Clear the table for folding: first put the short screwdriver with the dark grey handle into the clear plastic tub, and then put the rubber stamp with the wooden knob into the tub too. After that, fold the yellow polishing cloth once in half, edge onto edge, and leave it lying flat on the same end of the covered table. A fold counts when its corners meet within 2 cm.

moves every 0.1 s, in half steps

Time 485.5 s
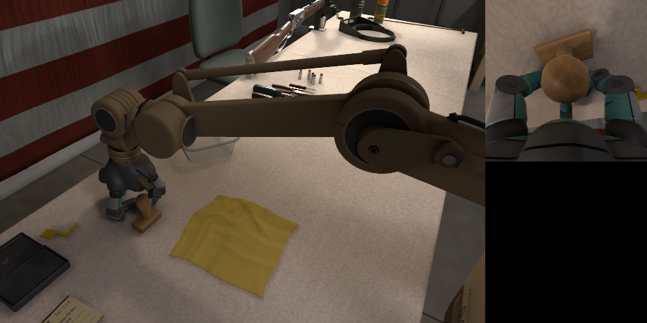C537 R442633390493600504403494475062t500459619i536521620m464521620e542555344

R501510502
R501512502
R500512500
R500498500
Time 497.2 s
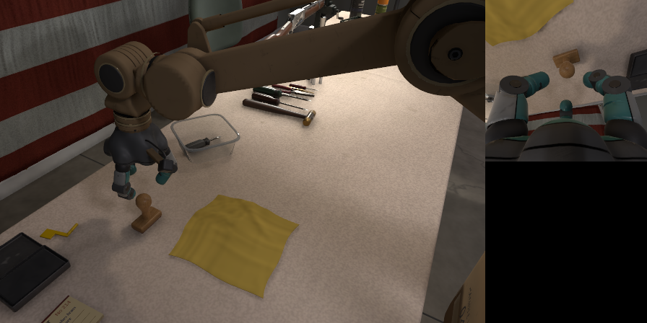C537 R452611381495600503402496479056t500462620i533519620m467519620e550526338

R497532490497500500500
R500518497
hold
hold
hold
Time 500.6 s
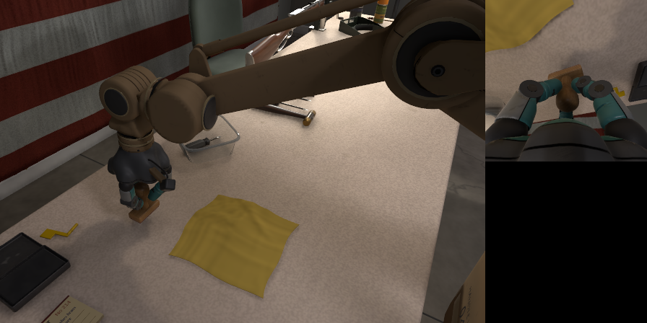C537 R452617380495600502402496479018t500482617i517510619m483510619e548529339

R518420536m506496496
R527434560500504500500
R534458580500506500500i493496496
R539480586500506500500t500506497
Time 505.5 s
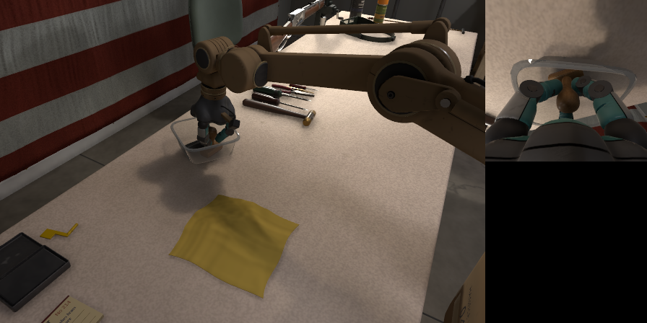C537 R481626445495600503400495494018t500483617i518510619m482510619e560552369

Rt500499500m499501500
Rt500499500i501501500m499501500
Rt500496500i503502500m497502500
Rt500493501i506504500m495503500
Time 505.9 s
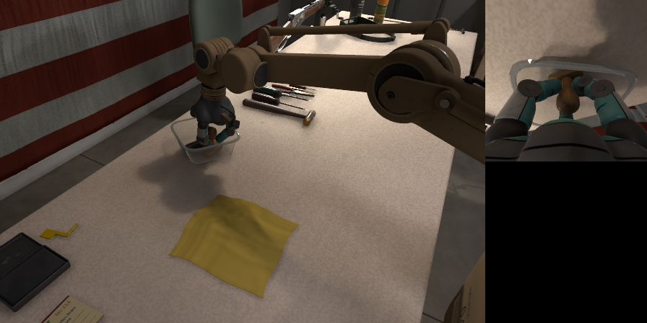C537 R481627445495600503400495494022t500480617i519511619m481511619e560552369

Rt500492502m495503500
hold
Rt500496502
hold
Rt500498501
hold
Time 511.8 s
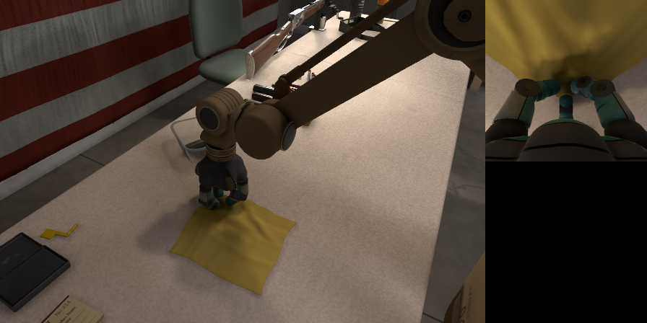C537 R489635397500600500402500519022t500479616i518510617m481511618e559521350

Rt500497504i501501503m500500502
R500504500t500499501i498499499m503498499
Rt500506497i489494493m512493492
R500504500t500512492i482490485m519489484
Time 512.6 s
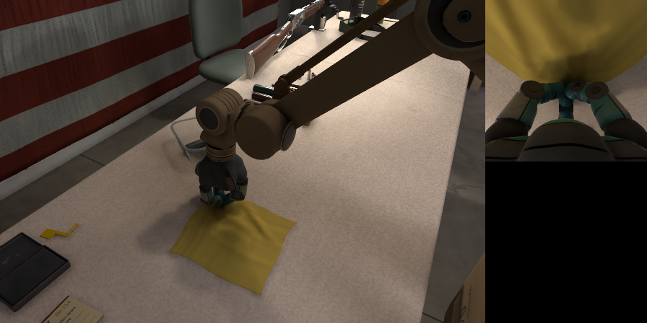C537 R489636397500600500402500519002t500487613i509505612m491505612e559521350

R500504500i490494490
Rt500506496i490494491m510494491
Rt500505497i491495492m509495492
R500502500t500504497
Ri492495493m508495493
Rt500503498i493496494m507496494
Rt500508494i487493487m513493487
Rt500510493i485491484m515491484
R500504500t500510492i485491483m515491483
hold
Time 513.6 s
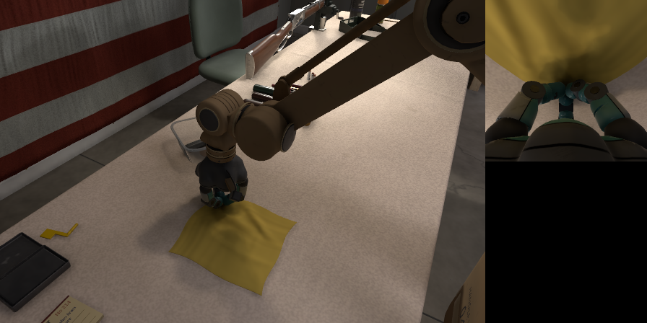C537 R490636397500600500402500519001t500488613i509505613m491505613e559522350

R500502500m515491483
Ri485491483
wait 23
Rm516491482
hold
hold
Rt500510492
hold
hold
hold
hold
hold
hold
hold
hold
hold
hold
hold
hold
hold
hold
hold
R500498500
R500494500
R500490500
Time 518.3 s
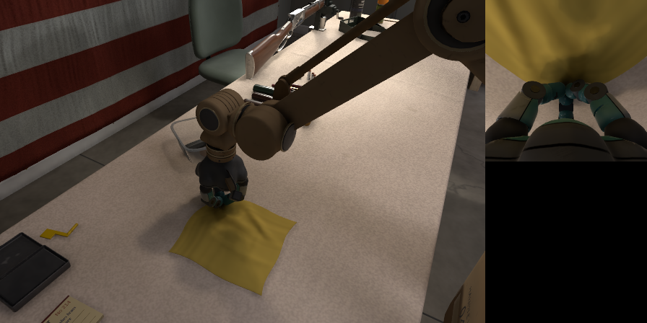C537 R489636397500600500402500519002t500488613i509505613m490506614e559521350

R500486497
R507478489504492502500
R517472479509482505500
R525468470512474509500
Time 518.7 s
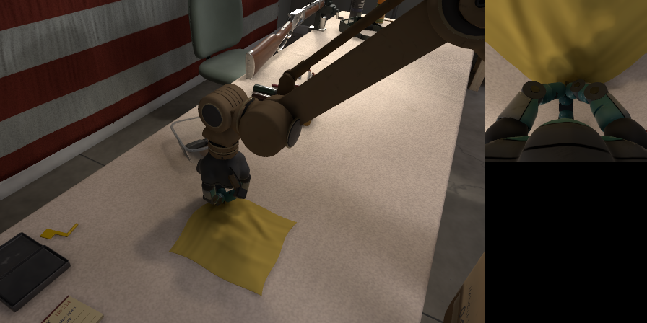C537 R491632394498600503401498512002t500488613i509505613m490506614e561516347

R527470466515470509500
R526476465517470509500
R527480463519470508500
R527486463519468505500
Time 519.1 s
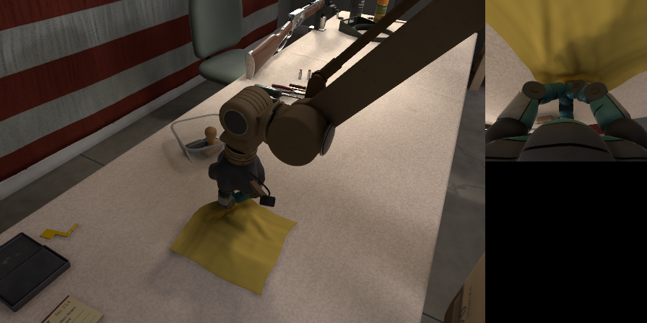C537 R497626387489598514401491489001t500489613i509505613m490506614e567506340

R527494463519468505500
R527502463519470505500
R527508463518470504500m517490481
R527516469517474502500i484491482
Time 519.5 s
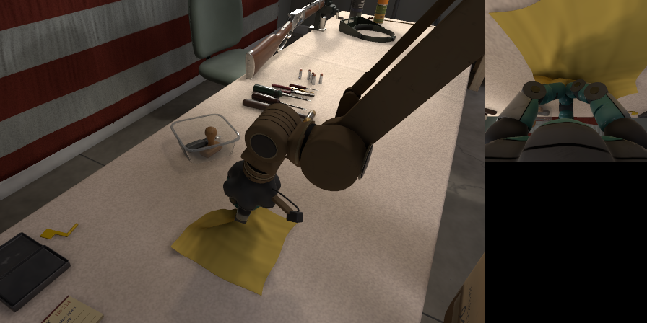C537 R503626379481595525407490465002t500489613i509505614m490506614e570501335

R523524474516476500500
R522520483510472500500
R521512488503466500500
R523506494500464500500
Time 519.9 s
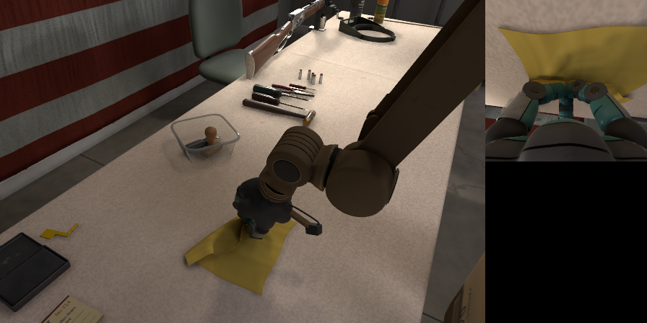C537 R507631375474593527417493445001t500489613i509505614m490506614e569501335

R523504497500464500500
R523502497498462501500
R524500501498462501500
R525500503500464500500
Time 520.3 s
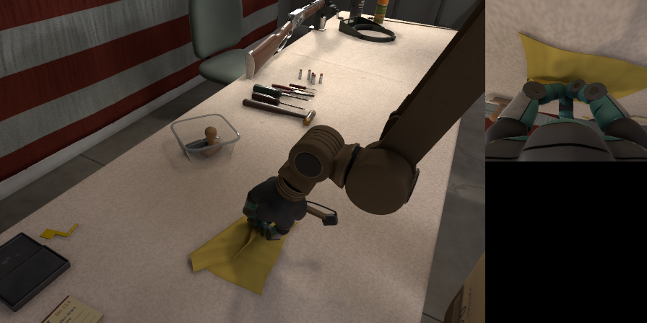C537 R512631375467593519435493424001t500489613i509505614m490506615e572500338

R525500503500464500500
R525500503499462498500
R525500506500462500500
R523500510500462500500
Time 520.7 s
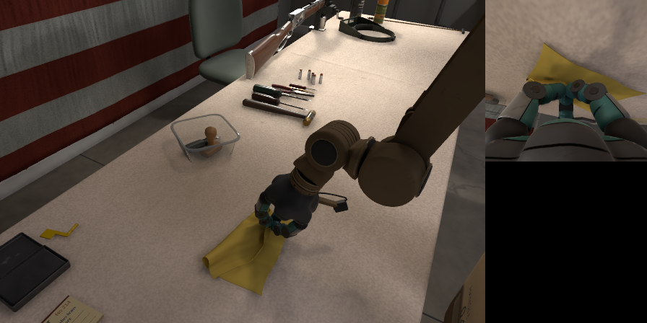C537 R518631375464593509458493409001t500489613i509505614m490506615e575500342

R524500511500462500500
R521500511500464500500
R520500510500470500500
R512498506500482500500
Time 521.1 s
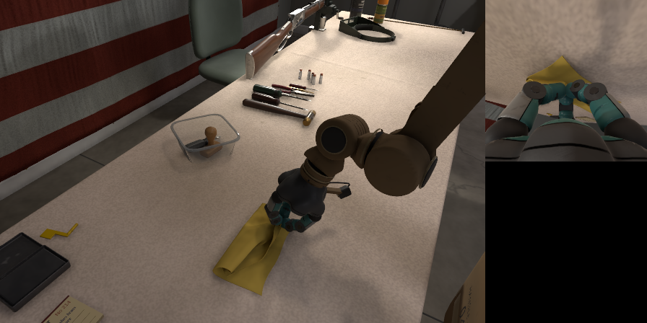C537 R522632378462593500483493402001t500489613i509505614m490506615e578500346

hold
R500500500
hold
hold
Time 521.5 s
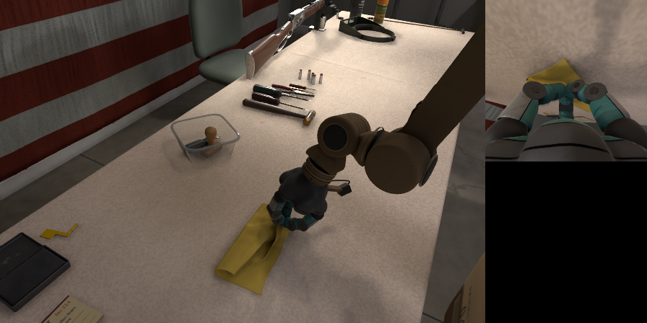C537 R523632378463593499486493401001t500489613i509505614m490506615e579500347

hold
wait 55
R490498497500514500500
R479496493500528500500
R474494490500534500500
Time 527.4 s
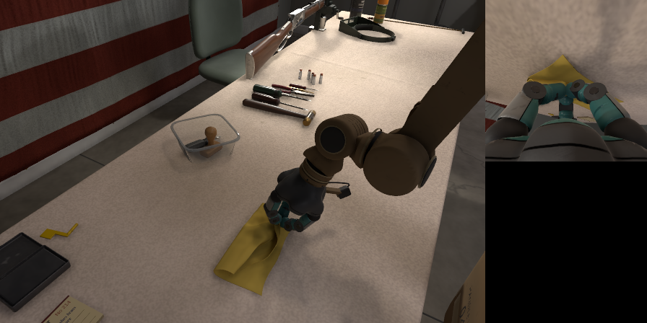C537 R521631377463593502476493403001t500489612i509505614m490506615e578500345

R474494490500536500500
R474496490500538500500
R474496490500538500500
R474494490500538500500
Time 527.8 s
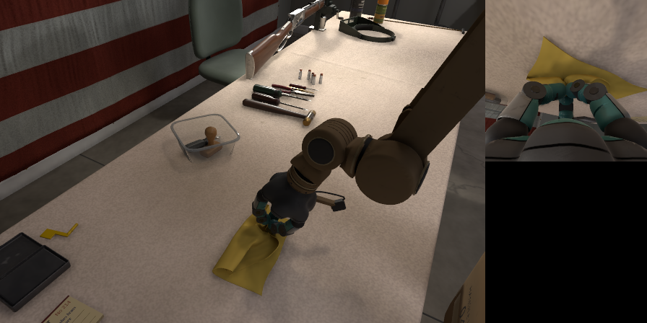C537 R515630375465593512450493414001t500489612i509505614m490506615e575500340

R474492490503536500500
R476486489506532498500
R477480487508528494500
R479474486513526490500
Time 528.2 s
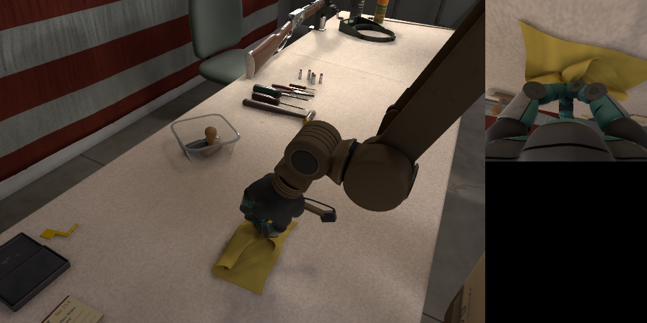C537 R510627373471593524431497428001t500489612i509505614m490506615e573498334

R480468485516524488500
R482466484517522486500
R483466485517520486500
R485468487517518489500
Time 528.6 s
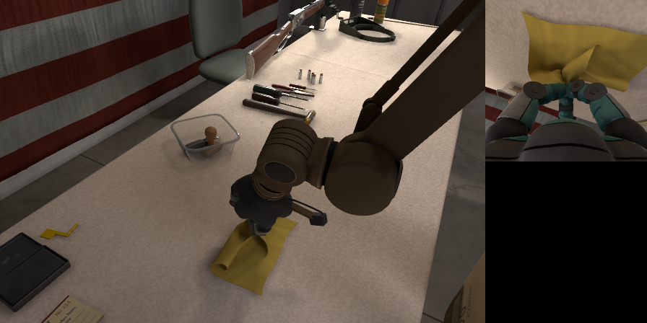C537 R506620370485591538420512441001t500490612i509505614m490506615e572496326

R489474489514516492500
R492486493508510494500
hold
hold
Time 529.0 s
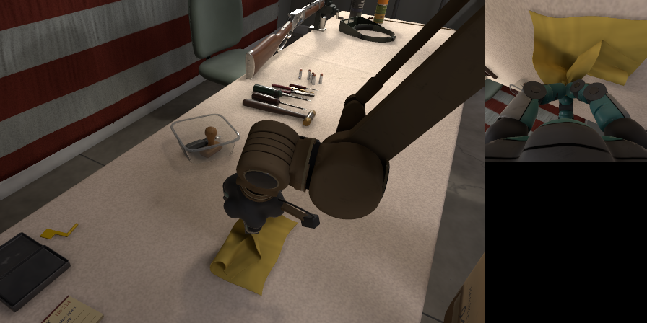C537 R504617368493589545416519449001t500490612i509505614m490506615e571496323

hold
hold
hold
hold
R501500502
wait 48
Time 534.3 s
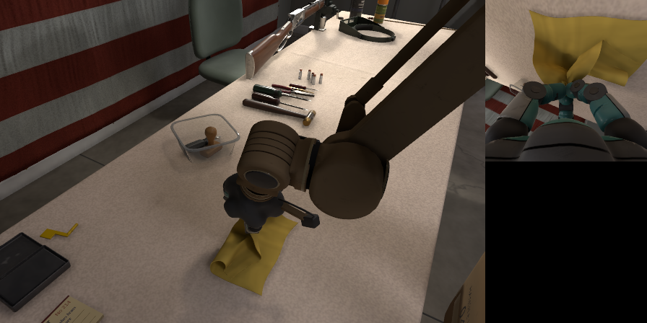C537 R504617369493589545416519448001t500490612i509505614m490506615e571496323

R508510507492502506500
R514520515483502511500
R516526520477502513500
R516528520475504514500
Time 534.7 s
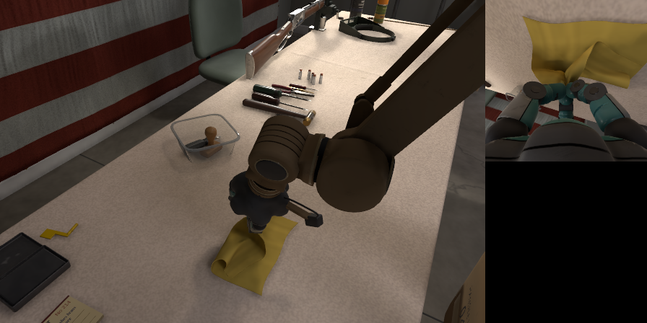C537 R506621371487592536415508448001t500490612i509505614m490506615e572496327

R519528521475504514500
R518526519478502514500
R514520515483498511500
R509514508491490505500
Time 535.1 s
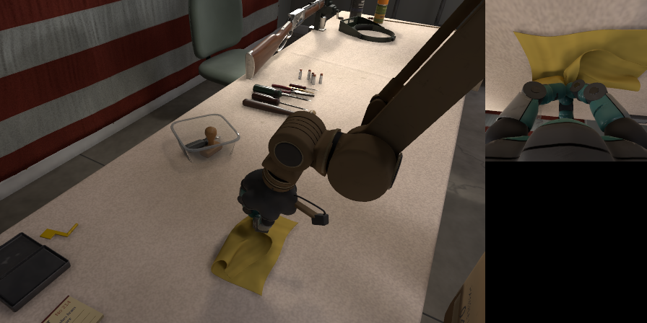C537 R509627375479595521414492449001t500490612i509505614m490506615e573498334

R507508502498478501500
R506504501501468502500
R504502502503464500500
R503504500504464499500
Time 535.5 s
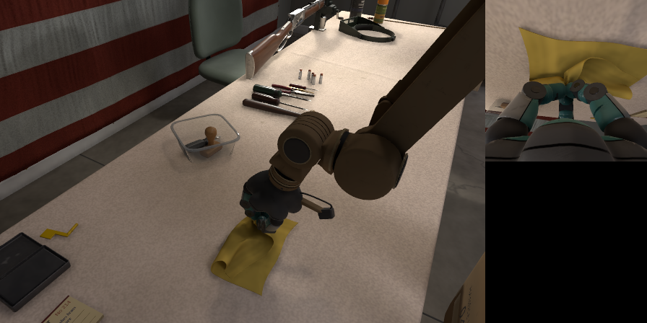C537 R511628375474595516427492432001t500490612i509505614m490506615e573499337

R504504499504464499500
R504502499503464500500
R504502499503466500500
R504504499504466499500
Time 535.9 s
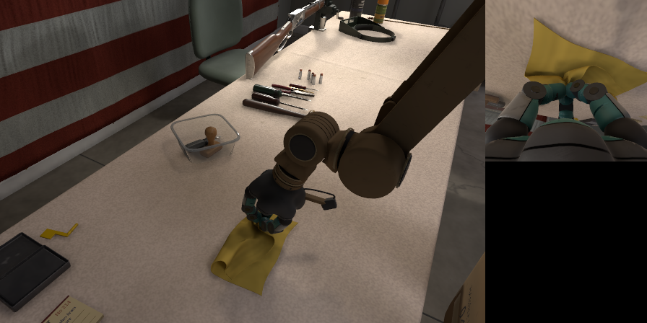C537 R511629375470595512447494415001t500489612i509505614m490506615e574499339

R506502498504464499500
R507502499503464500500
R508502501503470500500
R512504506503476498500
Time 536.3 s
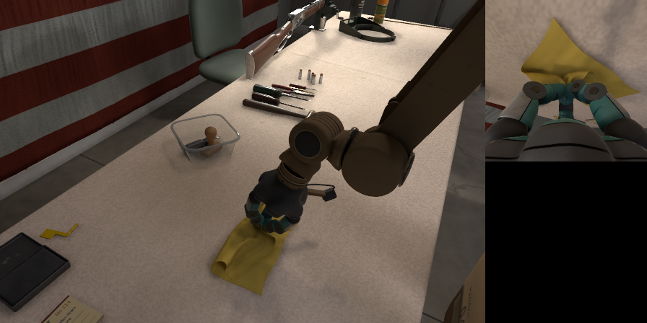C537 R513630375468595506470497405001t500490612i509505614m490506615e575500340

R522506508502480496500
R531508511503484495500
R531508511503486495500
R526506510502488496500
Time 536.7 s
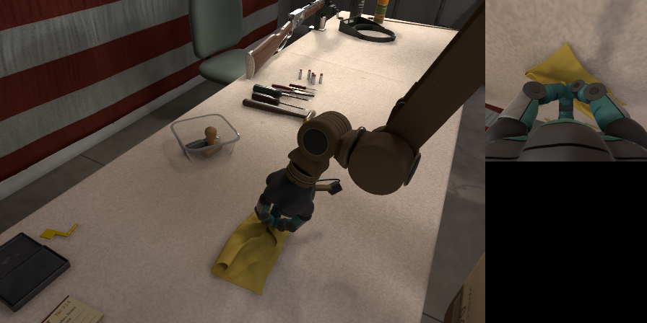C537 R518631377471595505483500401001t500490612i509505614m490506615e576500343

R515504506
hold
R500500500502500499500
hold
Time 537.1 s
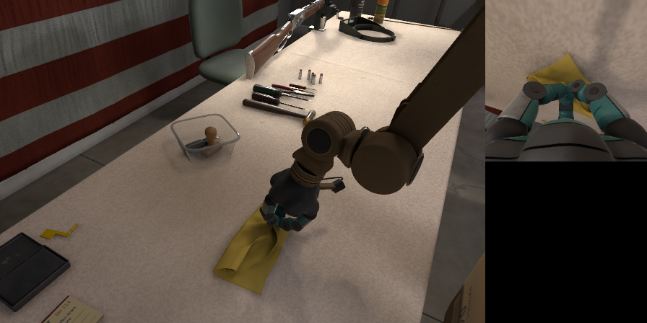C537 R520632378472596504486500401001t500490612i509505614m490506615e576500344

hold
R504500502493500513500
R507498502487500525500t500508494
R507496502490500520500t500503497i490495489m511493488
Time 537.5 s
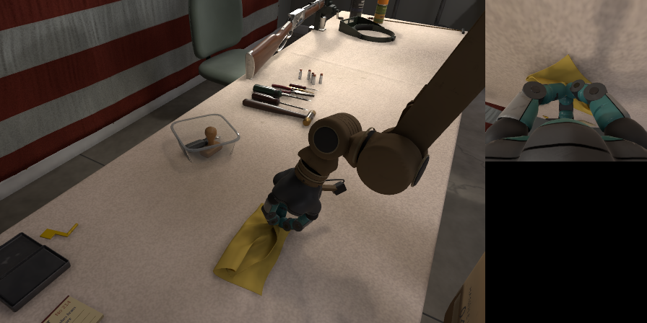C537 R521632378463593500486495401001t500490612i509505614m490506615e577501346

R503494500t500493504i503502500m499501499
Rt500486507i512507505m489506504
R500496500t500484507i514508506m488507505
R500494500i514508507m487507506
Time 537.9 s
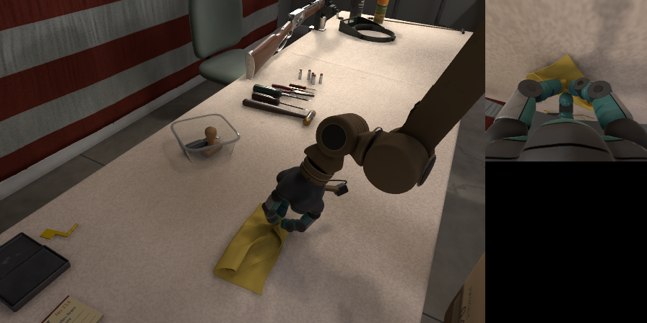C537 R521631378460592499486493401018t500479618i516509617m484509617e578501347

R502492499500500497500t500495502i507504503m494504503
R507486502500502484500t500496500i505503501m495503501
R512480506501504472500t500494500i506503500m494503500
R517480509500504464500
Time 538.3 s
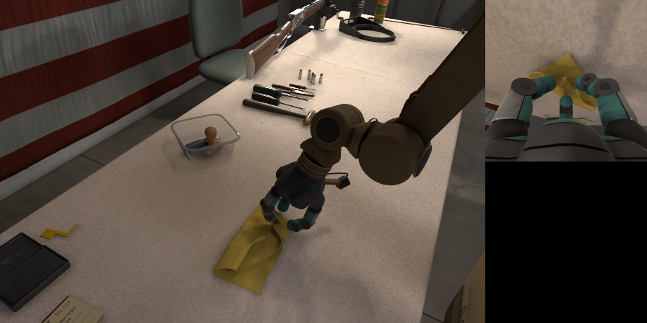C537 R522628379470596500484495401035t500472619i524514620m476514619e580498344

R521484511500504462500
R523488513500504462500
R520490510500504467500
R512492506500502480500
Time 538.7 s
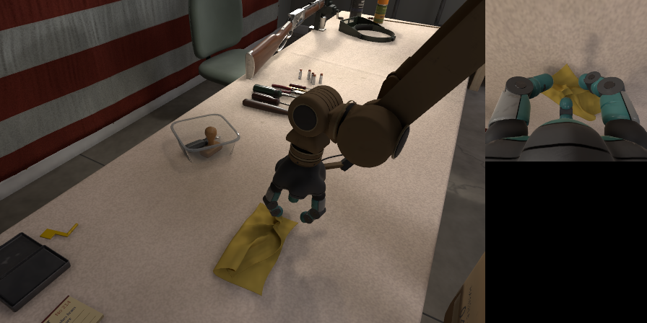C537 R527625381497600500481499402043t500468620i528516620m472516620e579497341

hold
hold
hold
R489500496500498500500
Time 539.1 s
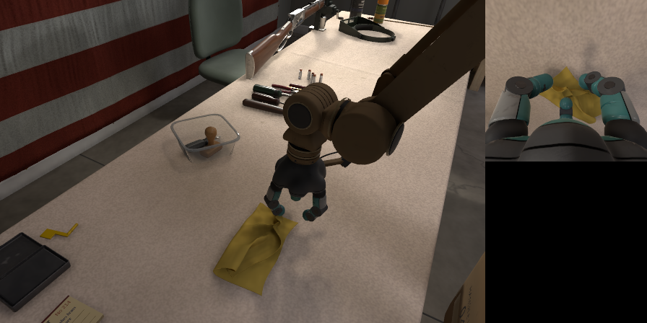C537 R528625382500600500480500402043t500468620i528516620m472516620e579497341

R480500490500494500500
R473502488500492500500
R473504488500492500500
R480512490
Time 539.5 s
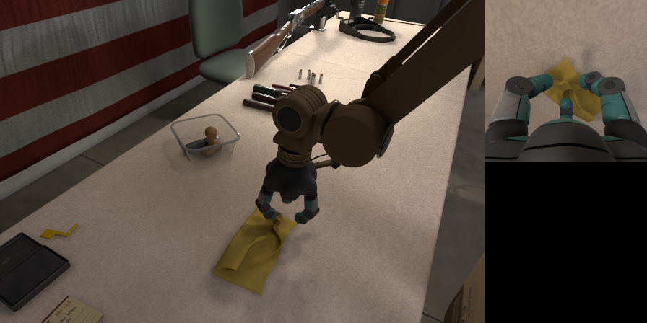C537 R522626379500600500485500401044t500468620i528516620m472516620e576498340

R488522494500498500500
R500526500
R508524504
R518518506
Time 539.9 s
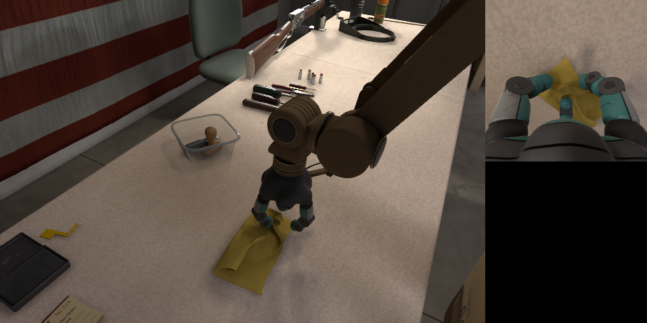C537 R522631379500600500486500401044t500468620i528516620m472516620e573502342

R523510510
R529506511
R530504512
R529502511
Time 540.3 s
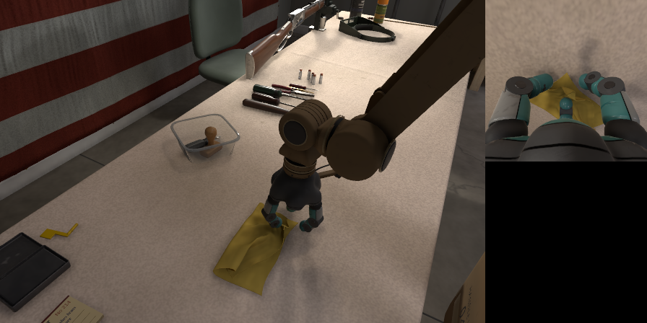C537 R527633381500600500486500401044t500468620i528516620m472516620e574502345

R529502511
R529504511
R527504512
R526506510
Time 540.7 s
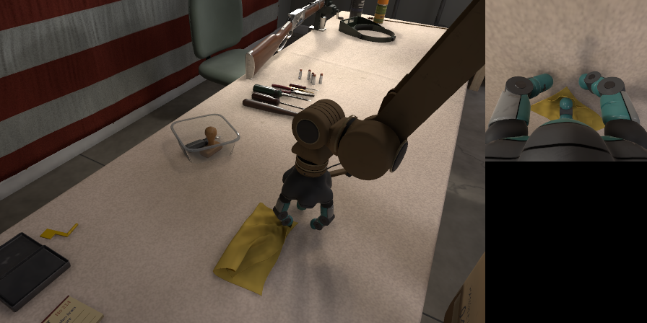C537 R533633384500600500486500401044t500468620i528516620m472516620e577502347

R522506508
hold
hold
hold
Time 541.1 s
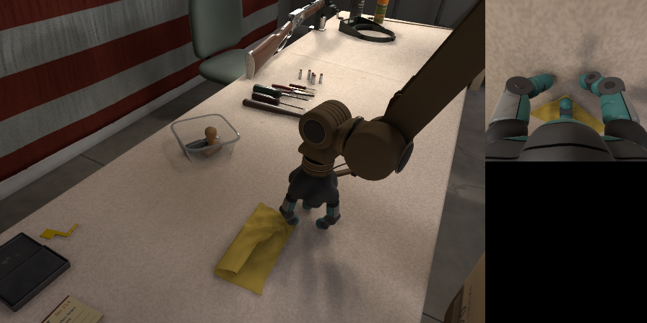C537 R536634385500600500486500401044t500468620i528516620m472516620e577502348

hold
R501486502
R500472500
R493464495
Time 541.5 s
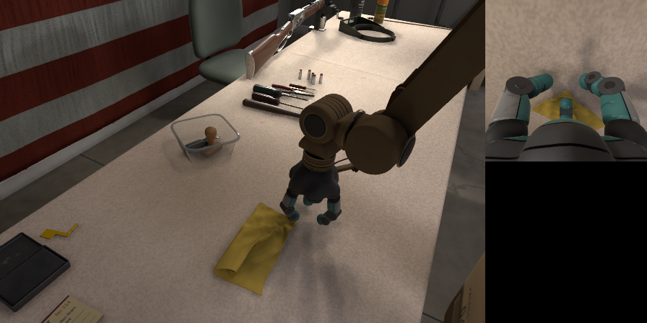C537 R536630385500600500486500401044t500468620i528516620m472516620e579500346

R484464492
R481472492
R482484494
R489494496
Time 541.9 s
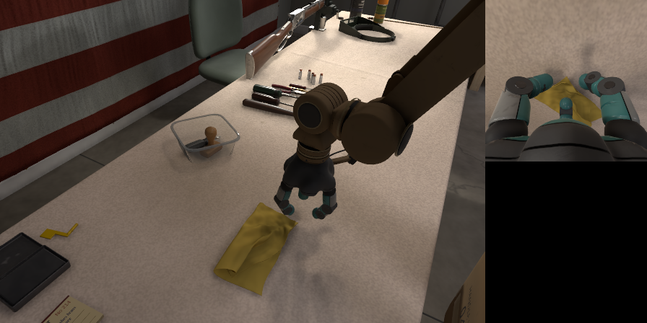C537 R532626383500600500486500401044t500468620i528516620m472516620e581497342

hold
hold
hold
R486494488502500503500t500497500i503502500m497502500
R471488477505500506500t500493500i506504500m494503500
